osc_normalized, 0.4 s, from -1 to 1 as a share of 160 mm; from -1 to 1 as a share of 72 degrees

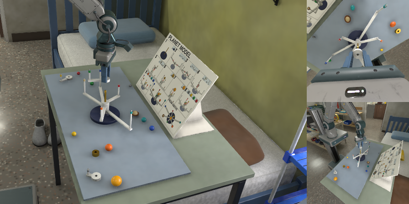R 566 -9 197, 0 0 -100, -47 -88 0, 29. Base. Camera 326 -1138 865, 31 77 -56, 95 -31 9

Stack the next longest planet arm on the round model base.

[0.000, -0.002, -0.171, 0.000, 0.000, 0.007, 0.66, 0.000, 0.000, 0.000]
